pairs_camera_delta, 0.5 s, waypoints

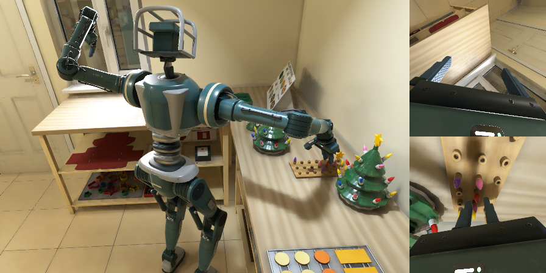R 587 108 1287, 36 73 58, -37 -46 81, 26. L -649 -480 1448, -48 48 74, -68 -73 3, 110. Base. Camera 835, -5 -86 -51

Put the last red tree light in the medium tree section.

R: position x=-1 y=+16 z=+9 rotation rx=-0.3 ry=-0.1 rz=+0.3 | L: position x=+0 y=+0 z=+0 | base forward=+0 left=+0 turn_left=+0.0
